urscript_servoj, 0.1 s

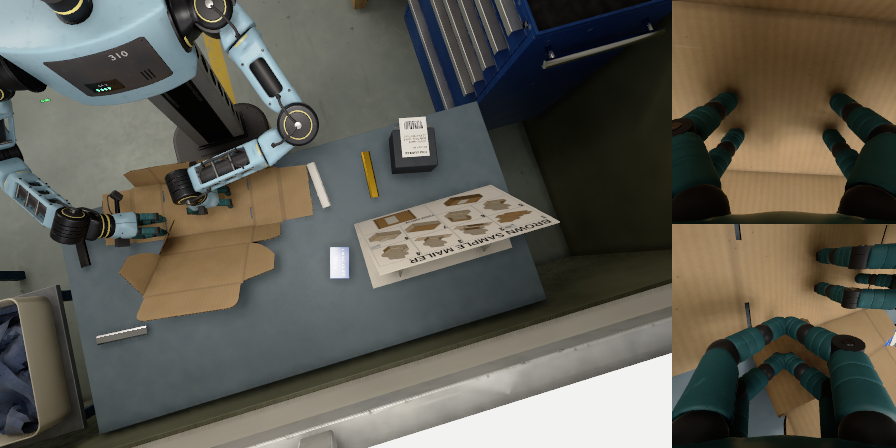R joints 10 41 -27 120 -114 77 137, 389 -103 58, 7 57 -82, 9 81 58, 0, tips 19 -4 130, 19 5 131, -19 4 131, -19 -5 131. L joints 64 27 -92 110 64 -85 -10, 353 41 17, -1 0 -100, 6 100 0, 76, tips 18 46 131, 19 -46 131, -19 -46 131, -19 45 131. Torso joints 704. Base. Camera 644 326 1110, -12 4 -99, 28 96 0
servoj([0.1670, 0.7239, -0.4719, 2.0898, -1.9835, 1.3519, 2.3897]) # right
rq_move(255) # right
set_thumb([0.019, -0.004, 0.130]) # right
set_index([0.019, 0.005, 0.131]) # right
set_middle([-0.019, 0.004, 0.131]) # right
set_ring([-0.019, -0.005, 0.131]) # right
servoj([1.1160, 0.4794, -1.6132, 1.9136, 1.1176, -1.4789, -0.1695]) # left
rq_move(81) # left
set_thumb([0.018, 0.046, 0.131]) # left
set_index([0.019, -0.046, 0.131]) # left
set_middle([-0.019, -0.046, 0.131]) # left
set_ring([-0.019, 0.045, 0.131]) # left
set_torso([0.704])
set_base([0.000, 0.000, 0.0000])

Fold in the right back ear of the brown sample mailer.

servoj([0.0500, 0.5710, -0.3124, 2.1098, -2.0827, 1.4933, 2.3160]) # right
set_thumb([0.019, 0.020, 0.114]) # right
set_index([0.019, -0.030, 0.103]) # right
set_middle([-0.019, -0.030, 0.103]) # right
set_ring([-0.019, 0.031, 0.102]) # right
servoj([1.1054, 0.4649, -1.6214, 1.8800, 1.1252, -1.4716, -0.1876]) # left
rq_move(82) # left
set_middle([-0.019, -0.051, 0.131]) # left
set_ring([-0.019, 0.039, 0.132]) # left
set_base([0.000, 0.000, 0.0002])
